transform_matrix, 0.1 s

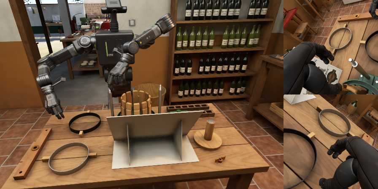R 492 -335 106, -6 20 -98, 96 29 0, 56, tips 15 11 125, 24 82 125, 6 82 125, -10 40 66, -22 39 59. L 526 14 285, -2 -5 -100, -74 67 -2, 55, tips 15 -11 124, 24 -82 126, 6 -82 125, -10 -41 65, -21 -39 59. Base. Camera 1398 84 664, -89 7 -45, 9 100 -2
right matrix: -0.279 0.958 -0.064 0.492 0.937 0.286 0.202 -0.335 0.212 -0.004 -0.977 0.106; gripper: 0.056; thumb: 0.015 0.011 0.125; index: 0.024 0.082 0.125; middle: 0.006 0.082 0.125; ring: -0.010 0.040 0.066; little: -0.022 0.039 0.059
left matrix: -0.674 -0.738 -0.015 0.526 -0.737 0.674 -0.048 0.014 0.046 -0.021 -0.999 0.285; gripper: 0.055; thumb: 0.015 -0.011 0.124; index: 0.024 -0.082 0.126; middle: 0.006 -0.082 0.125; ring: -0.010 -0.041 0.065; little: -0.021 -0.039 0.059
base: 0.000 0.000 0.000

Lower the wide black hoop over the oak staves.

right matrix: -0.219 0.974 -0.060 0.503 0.946 0.227 0.230 -0.326 0.237 -0.006 -0.971 0.064; gripper: 0.058; thumb: 0.015 0.010 0.125; index: 0.023 0.083 0.125; middle: 0.006 0.084 0.125; ring: -0.010 0.041 0.066; little: -0.021 0.039 0.059
left matrix: -0.535 -0.844 -0.025 0.511 -0.842 0.535 -0.070 -0.028 0.073 -0.016 -0.997 0.298; gripper: 0.058; thumb: 0.015 -0.009 0.124; index: 0.024 -0.083 0.126; middle: 0.006 -0.083 0.125; little: -0.021 -0.039 0.060
